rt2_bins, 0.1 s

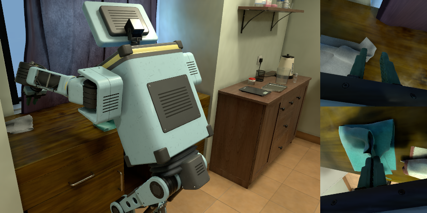R 390 -53 806, 0 49 -87, 1 -87 -49, 3. L 755 259 872, 53 14 -84, 8 -99 -12, 26. Base. Camera -728 745 1399, 64 -69 -36, -72 -69 4

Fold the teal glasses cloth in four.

0 128 126 126 134 129 128 247 128 128 128 128 128 128 195 128 128 128
